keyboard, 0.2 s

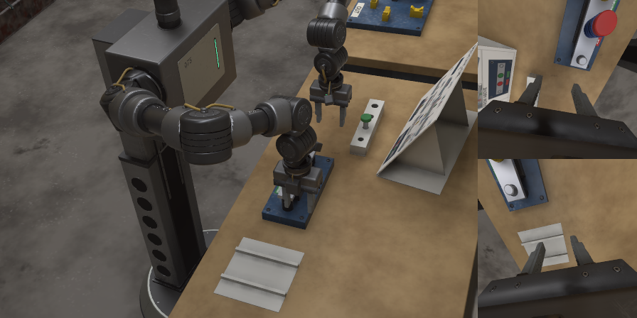R 43 1123 1077, 0 100 0, 92 0 -39, 50. L 160 1131 1419, 0 100 0, -92 0 39, 58. Base. Camera 1304, -6 66 75, 100 10 0

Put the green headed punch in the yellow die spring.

L> d34 f6 w32
